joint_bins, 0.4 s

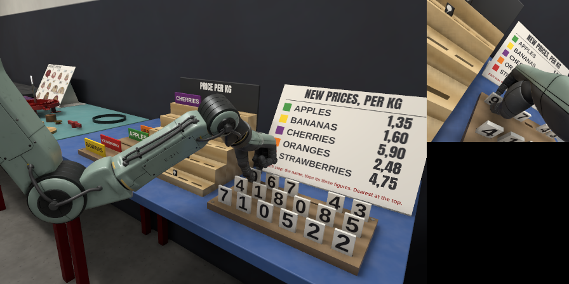R joints 23 19 102 27 -76 -29, 694 -132 52, 25 5 -97, 95 19 25, 6, tips 19 38 149, 21 74 150, 8 52 90, -13 48 79. Torso joints 558. Base. Camera 189 -633 369, 56 77 -31, 81 -58 2

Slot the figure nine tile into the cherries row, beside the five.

128 128 128 128 129 128 13 128 128 128 128 128 128 128 128 128 128 128 128 128 128 128 128
